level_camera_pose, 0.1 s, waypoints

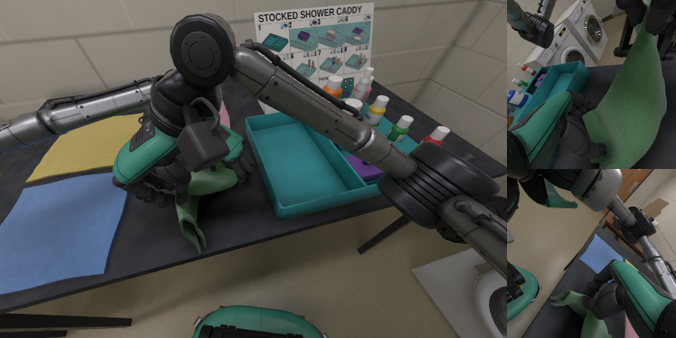R -139 252 150, 0 100 0, -97 0 -26, 1, tips 16 30 124, 21 46 124, 8 46 125, -13 47 122, -27 49 110. L -75 366 292, -4 100 2, -89 -4 46, 72, tips 15 -3 125, 21 -90 125, 4 -90 125, -13 -90 122, -27 -91 108. Base. Head 6 37. Camera 387, -2 77 64, 100 2 0
R465563287500600500403500474001t500500500i500500500m500500500r500500500l500500500 L481591323496600502411496546072t500500500i500500500m500500500r500500500l500500500 B500500500 E500500

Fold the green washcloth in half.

R465563287499600500403499475000t503530488i498484492m497492495r500501500l500501500 L481592323497600502411496546072i500501500m500501500l500499500 B500501500 E495499
